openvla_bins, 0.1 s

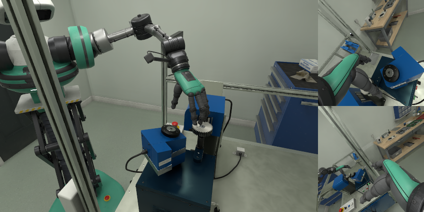R -404 -84 398, 75 15 64, 51 48 -71, 96, tips 15 -12 123, 21 106 124, 4 106 125, -13 107 122, -28 104 102. L 84 23 578, -3 90 44, -55 -39 74, 96, tips 15 13 123, 21 -103 125, 4 -107 126, -13 -107 122, -28 -104 102. Camera 1491, -2 -87 -50

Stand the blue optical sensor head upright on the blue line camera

128 128 128 128 128 128 255 128 128 128 128 128 128 128 128 128 128 128 128 128 128 128 114 133 123 124 126 138 255 128 128 128 128 128 128 128 128 128 128 128 128 128 128 128
